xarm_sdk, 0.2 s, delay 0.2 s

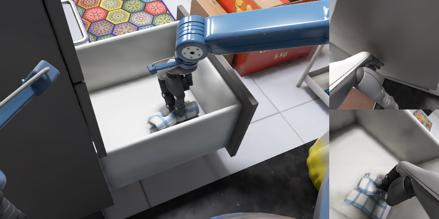R 393 -499 193, -30 27 -91, 68 -61 -41, 3, tips 21 46 177, 34 70 178, 8 71 177, -15 60 81, -31 58 73. L 508 -3 529, 0 0 -100, -100 0 0, 136, tips 21 16 175, 30 -149 177, 6 -149 178, -18 -150 173, -40 -147 146. Camera 236 22 911, 21 -56 -80, -93 -37 2
right.set_servo_cartesian([393.4, -498.8, 192.8, -155.9, 0.0, 48.4])
right.set_gripper_position(19)
right.move_thumb(21.3, 46.3, 177.3)
right.move_index(33.5, 70.4, 177.9)
right.move_middle(7.7, 70.7, 177.1)
right.move_ring(-14.6, 60.4, 80.6)
right.move_little(-30.9, 58.4, 73.3)
left.set_servo_cartesian([508.5, -3.5, 528.6, -179.9, -0.1, -89.9])
left.set_gripper_position(850)
left.move_thumb(21.5, 15.7, 175.2)
left.move_index(29.9, -148.6, 176.9)
left.move_middle(5.7, -149.1, 177.9)
left.move_ring(-17.7, -149.8, 172.6)
left.move_little(-39.8, -147.1, 145.8)

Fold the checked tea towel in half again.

right.set_servo_cartesian([388.6, -494.1, 192.7, -155.9, 0.0, 48.4])
right.set_gripper_position(190)
right.move_thumb(21.6, 41.1, 177.0)
right.move_index(33.8, 93.8, 177.6)
right.move_middle(9.2, 94.1, 177.8)
right.move_ring(-14.5, 58.2, 89.1)
right.move_little(-30.4, 56.5, 80.2)
left.set_servo_cartesian([508.6, -3.4, 528.5, -179.9, -0.1, -89.9])
